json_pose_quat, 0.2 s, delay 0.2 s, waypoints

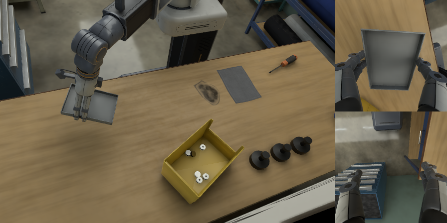R 528 42 1224, 0 0 -100, 0 100 0, 126, tips 0 -75 146, 12 74 147, -12 74 147. L 503 516 1004, 19 -8 -98, -40 -92 0, 108, tips 0 64 146, 12 -62 147, -12 -62 147. Camera 478 992 1659, -28 -47 -84, -93 35 12
{"right": {"position": [0.528, 0.042, 1.224], "rotation": [0.000, 0.000, -1.000, 0.001], "gripper": 0.126, "thumb": [0.000, -0.075, 0.146], "index": [0.012, 0.074, 0.147], "middle": [-0.012, 0.074, 0.147]}, "left": {"position": [0.503, 0.516, 1.004], "rotation": [0.020, 0.973, -0.204, 0.104], "gripper": 0.108, "thumb": [0.000, 0.064, 0.146], "index": [0.012, -0.062, 0.147], "middle": [-0.012, -0.062, 0.147]}}

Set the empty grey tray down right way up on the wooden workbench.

{"right": {"position": [0.528, 0.042, 1.225], "rotation": [0.000, 0.000, -1.000, 0.000]}, "left": {"position": [0.569, 0.441, 0.948], "rotation": [0.004, 0.947, -0.321, 0.023], "gripper": 0.093, "thumb": [0.000, 0.026, 0.146], "index": [0.012, -0.031, 0.147], "middle": [-0.012, -0.029, 0.148]}}
